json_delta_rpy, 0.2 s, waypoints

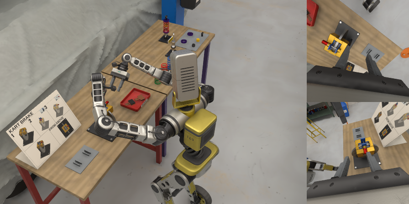R 535 91 292, -17 75 -64, 97 23 0, 50. L 454 268 310, 0 1 -100, -54 84 1, 50. Base. Camera -709 1066 1597, 50 -54 -68, -74 -67 -2

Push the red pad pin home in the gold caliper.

{"done": true}
